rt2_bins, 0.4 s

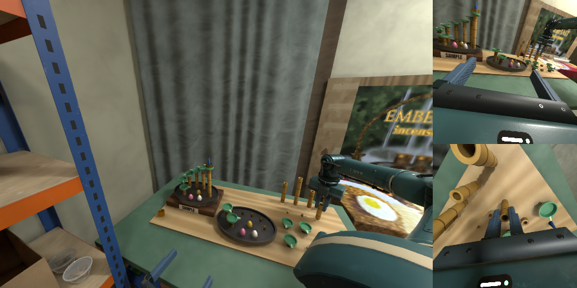R 227 -719 80, 0 0 -100, -100 -2 0, 17. L 344 -156 111, 33 -94 7, -94 -34 0, 110. Base. Head -38 18. Camera 103 -57 525, 75 -58 -31, -61 -79 0

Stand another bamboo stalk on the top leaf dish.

0 128 129 152 128 128 128 222 128 128 128 128 128 128 0 128 128 128 128 128
